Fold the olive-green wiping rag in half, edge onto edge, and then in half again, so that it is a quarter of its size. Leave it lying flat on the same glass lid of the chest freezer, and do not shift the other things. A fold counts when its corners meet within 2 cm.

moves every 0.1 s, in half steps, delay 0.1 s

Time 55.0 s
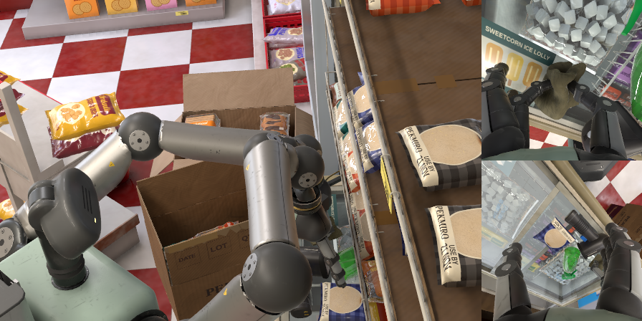C538 R502777524500600500429500570126t500425645i523574647m500574647r477574647e489710450 L511815587513599506533501406022t500519644i523415641m500480646r477419641e423733575

Lt500510501i500497499r500492496
Lt500508501i500499499r500494496
Lr500494497
hold
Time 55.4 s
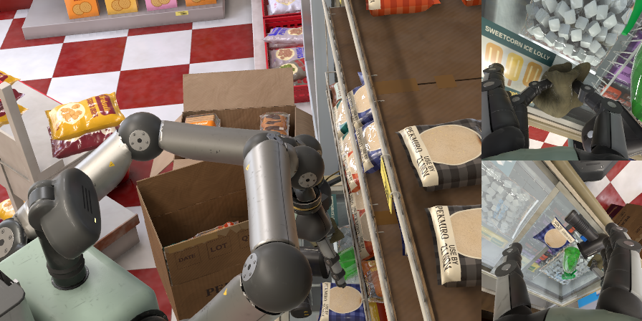C538 R502777524500600500429500570126t500425645i523574647m500574647r477574647e489710450 L511815587513599506533501406032t500526644i523411639m500477646r477410637e423733575

hold
Lr500497498
Lt500494501m500504501r500499500
Lt500496502m500508498r500496497
Lt500496502
Lt500496502m500508498r500496497
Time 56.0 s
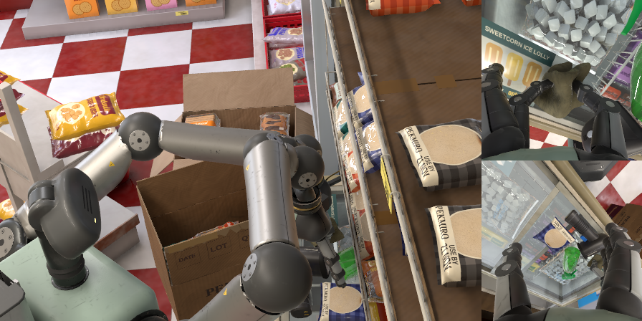C538 R502777524500600500429500570126t500425645i523574647m500574647r477574647e489710450 L511815587513599506533501406025t500524645i523410639m500481646r477404634e423733576

Lt500494501m500507498
Lt500493500m500506498
Lt500492500m500506498r500498499
Lt500492499m500506498
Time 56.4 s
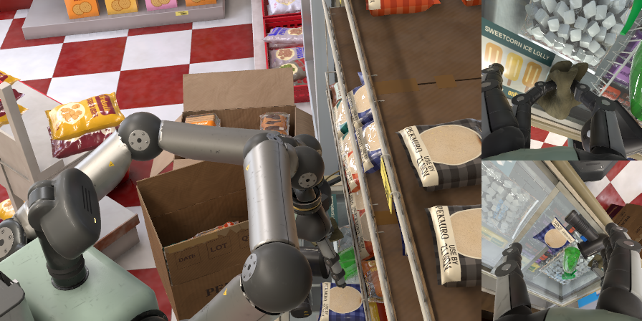C538 R502777524500600500429500570126t500425645i523574647m500574647r477574647e489710450 L512815587513599506533501406015t500519646i523410639m500487644r477401631e423733576

Lt500492499r500498499
Lt500492498r500497497
Lt500493499
Lr500498498
hold
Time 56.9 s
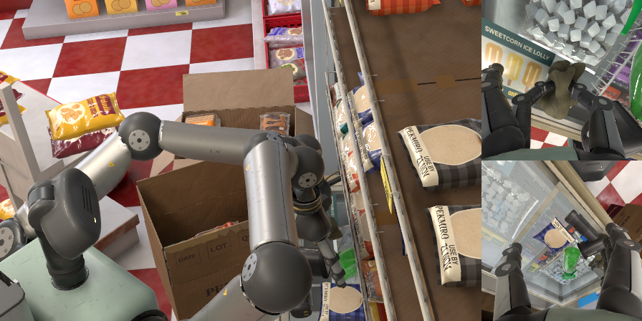C538 R502777524500600500429500570126t500425645i523574647m500574647r477574647e489710450 L512815587513599506533501406011t500515646i523410639m500487644r477398629e423733576

hold
L496494501500502500500
L495482503500504500500
L492472507500506500500
L492464508500508500500
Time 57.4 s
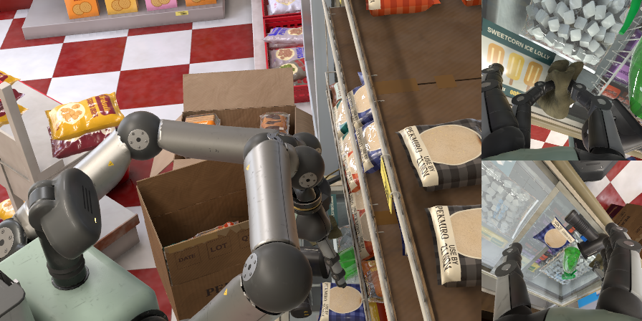C538 R502777524500600500429500570126t500425645i523574647m500574647r477574647e489710450 L511814587513599506532501405011t500515647i523410639m500486645r477396628e422732575

L487462512500512500500
L484464515500514500500e488490510
L481468520500516500500
L481474520500516500500
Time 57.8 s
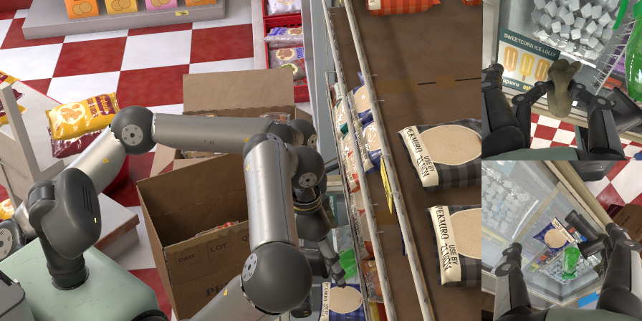C538 R502777524500600500429500570126t500425645i523574647m500574647r477574647e489709450 L509806590513599505524501403011t500515647i523410639m500486645r477396628e420728576

L485484513500510500500
hold
L498498500
hold
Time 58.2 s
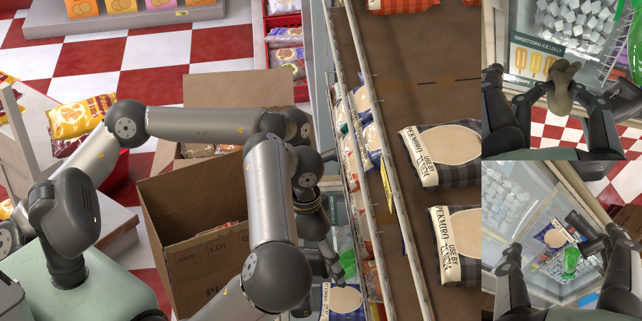C538 R502777524500600500429500570126t500425645i523574647m500574647r477574647e489709450 L507802593514599504516501401010t500514647i523410639m500486645r477396628e417726578

hold
L495500511500508502500
L493504521499516504500
L494506527499520506500
